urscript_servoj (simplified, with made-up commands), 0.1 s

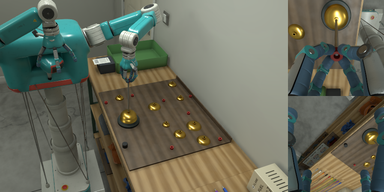R joints 113 16 -50 74 106 -115 0, 351 51 455, 0 0 -100, 0 100 0, 126, tips 0 -73 123, 72 0 123, 0 72 123, -72 0 123. L joints 109 101 -99 131 -70 84 3, 318 372 287, 0 0 -100, 72 -70 0, 12, tips 0 13 123, 11 0 123, 0 -13 123, -14 0 123. Torso joints 534. Base. Camera 1363 46 998, -75 29 -60, 34 94 3
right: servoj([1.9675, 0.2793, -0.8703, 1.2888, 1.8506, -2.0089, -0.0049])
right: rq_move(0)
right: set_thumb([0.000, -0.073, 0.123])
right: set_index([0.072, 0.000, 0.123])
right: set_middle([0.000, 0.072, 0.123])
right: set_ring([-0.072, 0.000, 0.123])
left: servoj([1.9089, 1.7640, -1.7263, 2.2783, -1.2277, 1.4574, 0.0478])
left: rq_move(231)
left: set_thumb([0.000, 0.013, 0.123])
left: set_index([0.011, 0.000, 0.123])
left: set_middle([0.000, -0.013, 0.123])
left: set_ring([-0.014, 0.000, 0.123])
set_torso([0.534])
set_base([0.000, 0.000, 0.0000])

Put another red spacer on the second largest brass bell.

left: rq_move(255)
left: set_thumb([0.000, 0.004, 0.118])
left: set_index([-0.002, 0.001, 0.116])
left: set_middle([-0.001, -0.002, 0.117])
left: set_ring([-0.001, 0.001, 0.117])
